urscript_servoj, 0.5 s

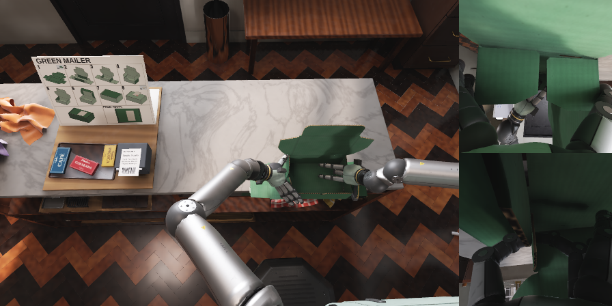R joints 79 34 -117 101 -39 -39 56, 567 -147 880, 48 5 -88, 0 100 5, 0, tips 0 -12 129, 23 90 139, 0 3 130, -23 89 140. L joints 63 40 -103 79 -21 29 -47, 536 57 891, 1 -82 -58, 100 2 -1, 126, tips 0 98 129, 23 -98 131, 0 -94 134, -23 -101 131. Torso joints 866. Base. Camera 200 338 1940, 40 -2 -92, -4 -100 1
servoj([1.3718, 0.5993, -2.0473, 1.7623, -0.6862, -0.6861, 0.9847]) # right
rq_move(255) # right
set_thumb([0.000, -0.012, 0.129]) # right
set_index([0.023, 0.090, 0.139]) # right
set_middle([0.000, 0.003, 0.130]) # right
set_ring([-0.023, 0.089, 0.140]) # right
servoj([1.1053, 0.6975, -1.7921, 1.3826, -0.3749, 0.4990, -0.8179]) # left
rq_move(0) # left
set_thumb([0.000, 0.098, 0.129]) # left
set_index([0.023, -0.098, 0.131]) # left
set_middle([0.000, -0.094, 0.134]) # left
set_ring([-0.023, -0.101, 0.131]) # left
set_torso([0.866])
set_base([0.000, 0.000, 0.0000])

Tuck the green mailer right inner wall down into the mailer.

servoj([1.3726, 0.5980, -2.0476, 1.7630, -0.6843, -0.6831, 0.9807]) # right
rq_move(248) # right
set_thumb([0.000, -0.017, 0.128]) # right
set_index([0.023, 0.094, 0.137]) # right
set_middle([0.000, 0.007, 0.130]) # right
set_ring([-0.023, 0.091, 0.139]) # right
servoj([1.1008, 0.6958, -1.7934, 1.3791, -0.3683, 0.4997, -0.8264]) # left
set_thumb([0.000, 0.095, 0.131]) # left
set_middle([0.000, -0.095, 0.134]) # left
set_ring([-0.023, -0.101, 0.129]) # left
set_base([0.000, 0.000, -0.0001])
